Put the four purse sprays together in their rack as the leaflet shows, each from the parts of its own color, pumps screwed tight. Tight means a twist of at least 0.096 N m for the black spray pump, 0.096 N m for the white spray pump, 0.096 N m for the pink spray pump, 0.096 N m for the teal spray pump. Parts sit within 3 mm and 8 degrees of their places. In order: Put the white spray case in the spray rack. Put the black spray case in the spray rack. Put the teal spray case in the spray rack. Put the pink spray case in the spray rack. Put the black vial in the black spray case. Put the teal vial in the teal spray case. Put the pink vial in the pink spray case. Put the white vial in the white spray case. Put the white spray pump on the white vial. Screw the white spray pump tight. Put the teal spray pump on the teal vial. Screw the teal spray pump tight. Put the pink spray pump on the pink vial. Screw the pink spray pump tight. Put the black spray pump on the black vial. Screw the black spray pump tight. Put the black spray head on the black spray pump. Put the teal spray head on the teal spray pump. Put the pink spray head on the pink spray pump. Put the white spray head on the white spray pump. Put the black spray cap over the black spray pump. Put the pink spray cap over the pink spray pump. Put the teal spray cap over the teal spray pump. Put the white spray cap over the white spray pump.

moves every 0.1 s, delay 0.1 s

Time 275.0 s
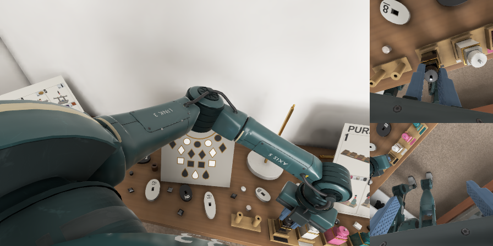C542 R607558252500600500574500432110e604489178 L578638297500600500564500424021e514562329 E542542

L500501499500554500500
L500501499500554501500
L500501499499550501500
L500501499499531500500
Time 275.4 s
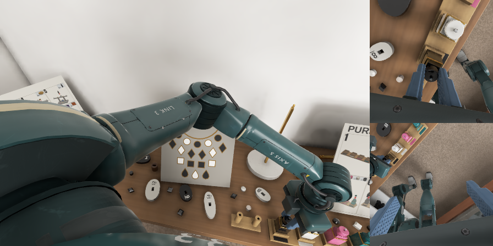C542 R607558252500600500574500432110e604489178 L578638297500600500490500401021e515560329 E542542

L500501499500512500500
hold
hold
L500501500499499500515
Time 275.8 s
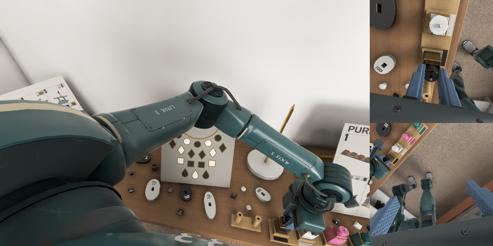C542 R607558252500600500574500432110e604489178 L578638297500600501471501404021e515559329 E542542

L500501500499499500511
hold
hold
L500499500500496500500
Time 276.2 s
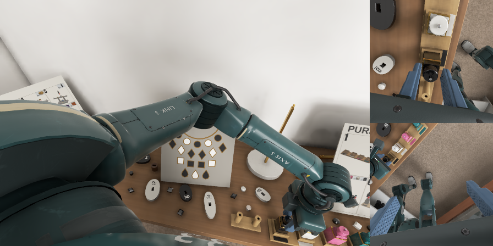C542 R607558252500600500574500432110e604489178 L578638297500600500471500404032e515559329 E542542

L500499500500478500500
L500500500500458500500
L500500500500449500500e497508500
L500500500501447499500
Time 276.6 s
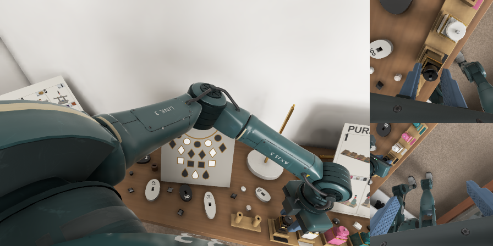C542 R607558252500600500574500432110e604489178 L578638297500600500514500401032e515560329 E542542

L500500500501447499500
L500500500500447500500
L500500500500447500500
L500500500500447500500
